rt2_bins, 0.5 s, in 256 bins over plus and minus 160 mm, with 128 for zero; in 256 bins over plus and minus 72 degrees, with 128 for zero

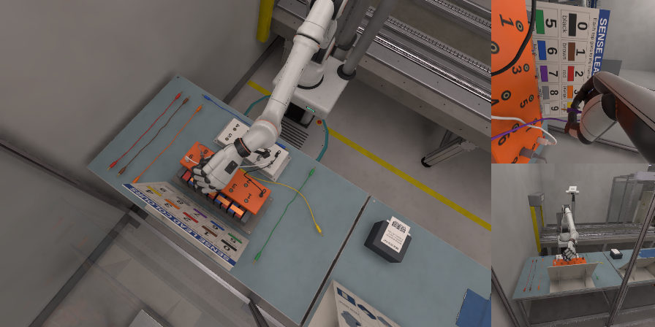R 763 -96 212, 28 -76 -59, 95 31 5, 0, tips 24 50 155, 26 77 157, 10 63 89, -14 61 80, -31 59 72. Base. Camera 942 165 1113, -32 -14 -94, -54 84 5

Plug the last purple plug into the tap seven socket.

0 121 121 109 128 128 128 255 128 128 128 128 128 128 128 128 128 128 128 128 128 128 128 128 128 128
